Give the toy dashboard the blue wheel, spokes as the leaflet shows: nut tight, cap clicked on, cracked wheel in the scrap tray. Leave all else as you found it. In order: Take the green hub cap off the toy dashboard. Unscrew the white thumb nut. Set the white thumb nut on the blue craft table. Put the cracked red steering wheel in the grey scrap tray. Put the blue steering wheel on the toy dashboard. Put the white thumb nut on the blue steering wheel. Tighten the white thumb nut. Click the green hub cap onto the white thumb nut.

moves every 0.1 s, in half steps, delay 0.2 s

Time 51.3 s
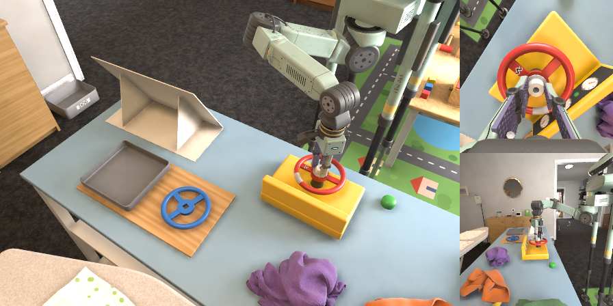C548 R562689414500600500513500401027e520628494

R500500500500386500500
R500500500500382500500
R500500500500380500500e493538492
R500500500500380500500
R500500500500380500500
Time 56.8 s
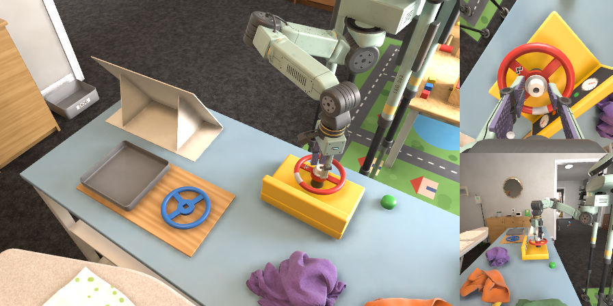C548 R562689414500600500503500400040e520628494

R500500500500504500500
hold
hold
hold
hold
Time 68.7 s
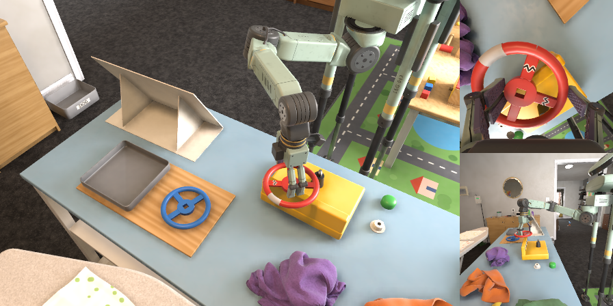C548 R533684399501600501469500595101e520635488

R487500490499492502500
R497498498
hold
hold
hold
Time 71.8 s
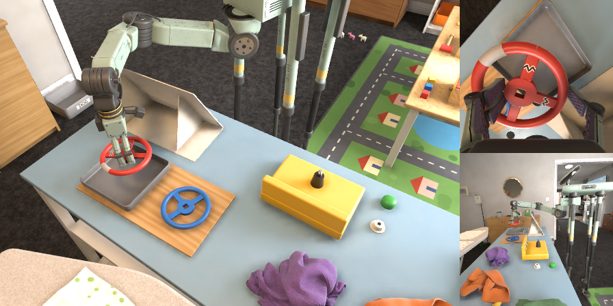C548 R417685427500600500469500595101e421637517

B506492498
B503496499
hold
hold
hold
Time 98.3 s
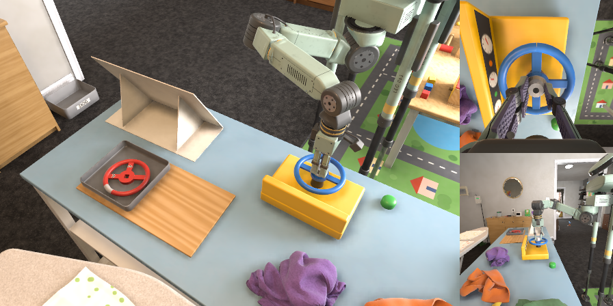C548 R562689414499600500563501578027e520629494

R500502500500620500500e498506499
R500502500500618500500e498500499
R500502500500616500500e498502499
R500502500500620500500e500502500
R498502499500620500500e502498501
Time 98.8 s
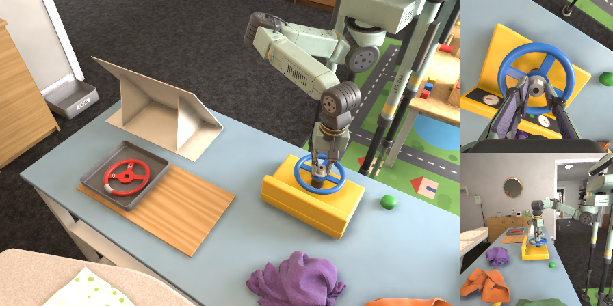C548 R562689414500600500598500478027e520628494

R498502499500620500500e498504499
R498502499500620500500
R498500499500616500500e499504502
R499500502500618500500e499504502
R499500502500618500500
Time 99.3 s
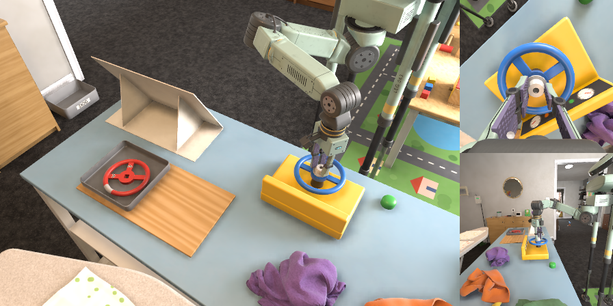C548 R562689414500600500523500403027e521627494

R499500502500610500500
R499500502500570500500
hold
hold
hold
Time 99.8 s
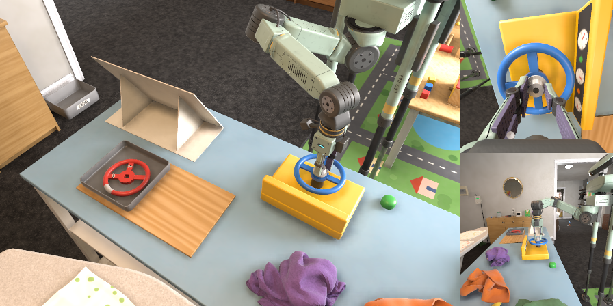C548 R562689414500600500434500425027e522623495

R500500500500500500515
R500500500500500500513
hold
hold
hold
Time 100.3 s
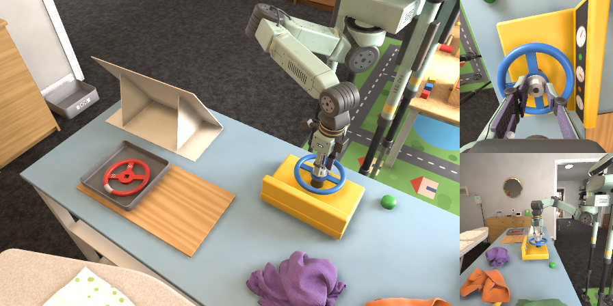C548 R562689414501600500432501427035e522623495

hold
R500500500500472500500
R500500500500426500500
R500500500500392500500e486540492
R500500500500382500500
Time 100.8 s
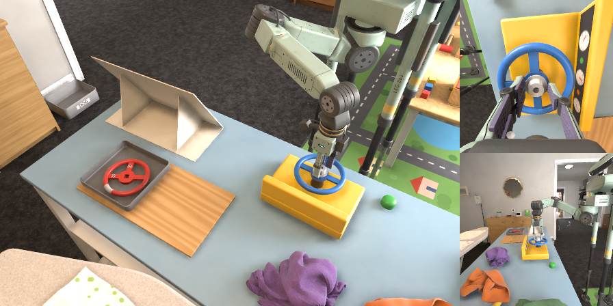C548 R562689414500600500445500417040e522623495

R500500500500382500500
R500500500499384502500
R500500500500384500500
R500502500500382500500e493538492
R500500500500382500500
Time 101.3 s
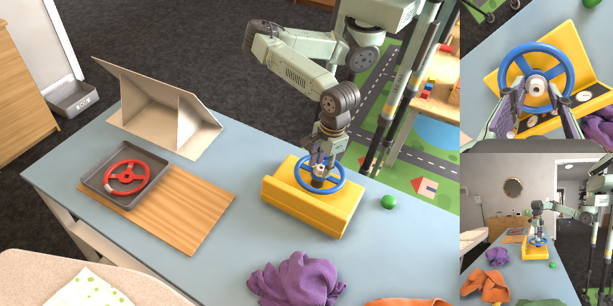C548 R562689414500600500540500408041e519633493

R502500501500382500500
R502500501500380500500
R500502500500382500500e498508499
R500502500500384500500e499496502
R500500500500384500500
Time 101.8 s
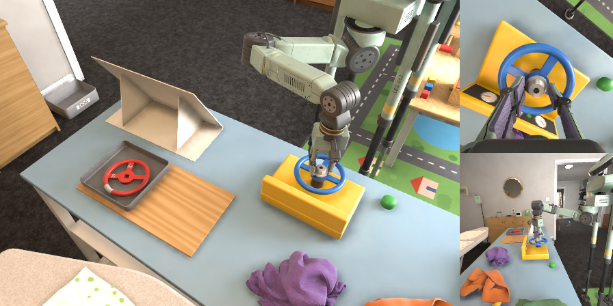C548 R562689414500600500600500497040e517642491

R500500500500380500500e500502500
R500500500500380500500e501492503
R500500500500384500500
R500500500500384500500
R500500500500382500500e501494503
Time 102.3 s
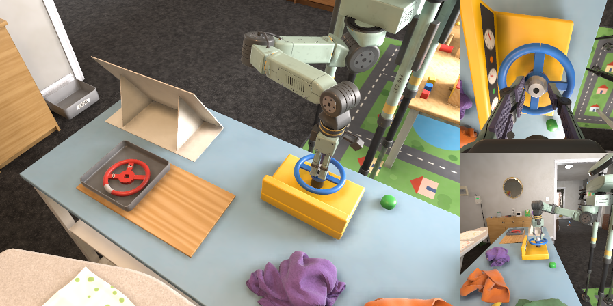C548 R562689414500600500537500593040e517642492

R500500500500382500500
R500498500500382500500
R500500500500380500500e501492503
R500500500500408500479
R500500500500454500500e501488503
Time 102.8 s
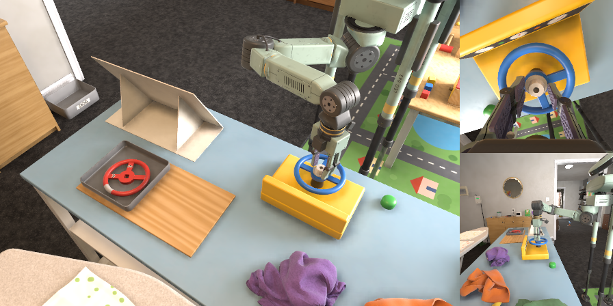C548 R562689414500600500441500581040e517644491

hold
hold
hold
hold
R502500501500526500500
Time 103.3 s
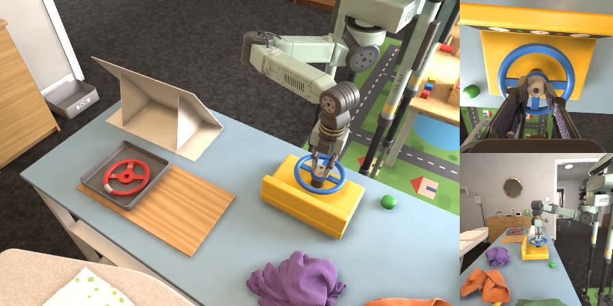C548 R562689414500600500413500550028e517641492

R500500500500574500500
R500500500500608500500
R500500500500618500500
R500500500500620500500
R500500500500618500500
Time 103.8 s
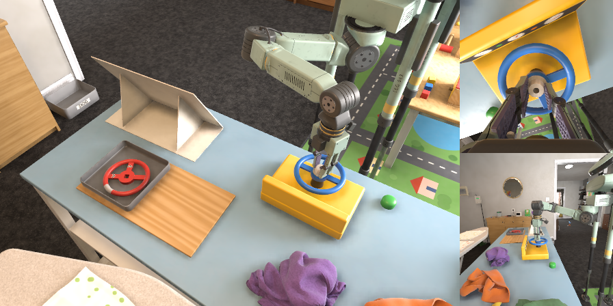C548 R562689414500600500456500590027e518638492

R500500500500618500500
R500500500500620500500
R500500500500620500500e505486503
R500500500500618500500e502496501
R500500500500618500500e501500498
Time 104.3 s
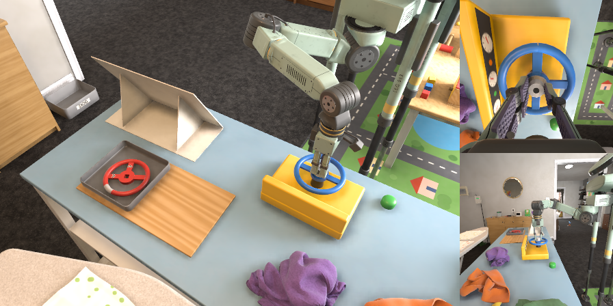C548 R562689414500600500561500579027e520628494

R500500500500620500500e500502500
R500500500500620500500e502496501
R499500502500618500500e498502499
R499500502500618500500
R499500502500618500500e498504499
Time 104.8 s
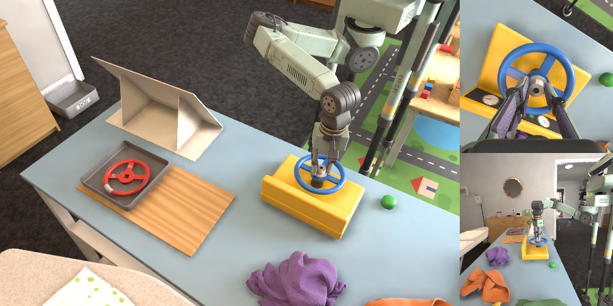C548 R562689414500600500598500479027e520628494

R499500502500620500500e500504500
R499500502501618498500e500506500
R499500502500620500500e500502500
R499500502500620500500e500498500
R499500502500620500500e499502502
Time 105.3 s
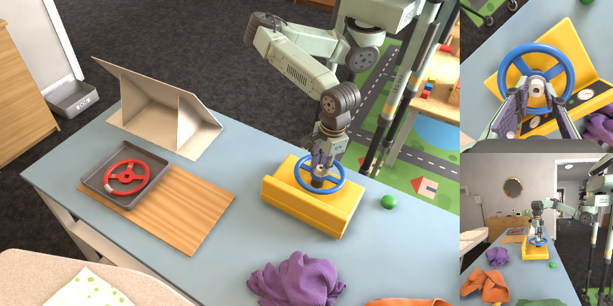C548 R562690414500600500524500403027e520628494

R499500502500620500500
R499500502500592500500
R499500502500542500500
hold
R499500502500502500500
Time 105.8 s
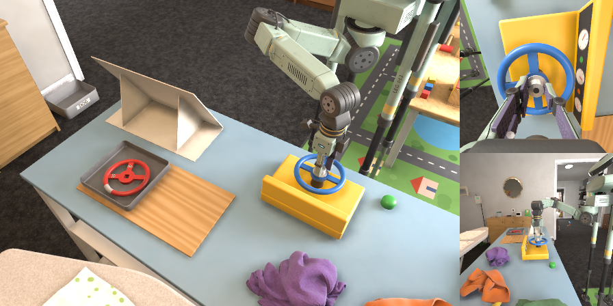C548 R562690414500600500436500423027e521625495

R499500502500500500500
hold
R499500502500498500515
R499500502500498500513
hold
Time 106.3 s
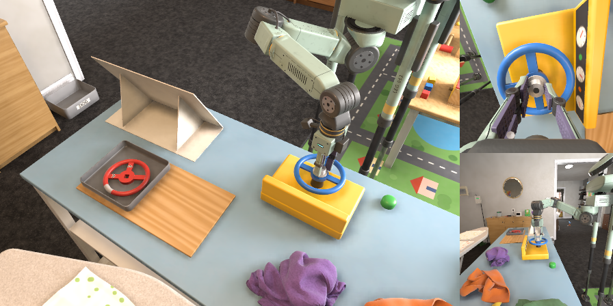C548 R562690414500600500432500427027e522625495

hold
hold
hold
R500500500500474500500
R500500500500426500500e490530494
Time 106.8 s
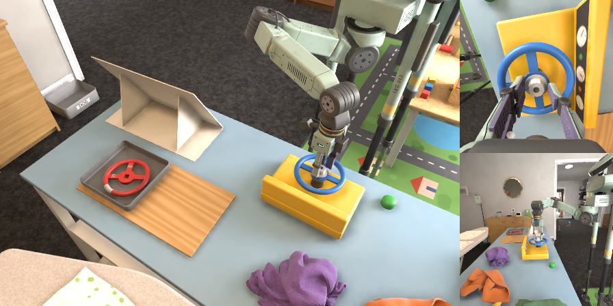C548 R562690414500600500433500426041e521625495

R500500500500392500500
R501500498500382500500
R501500498500380500500
R500500500500380500500e491538491
R499502502500382500500
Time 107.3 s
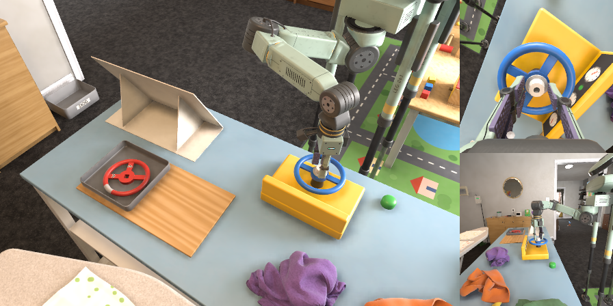C548 R562689414500600500507500400041e519632494

R502502501500380500500
R503500499499382502500
R500498500499380502500
R500500500500382500500e499512497
R500502500500384500500e500498500
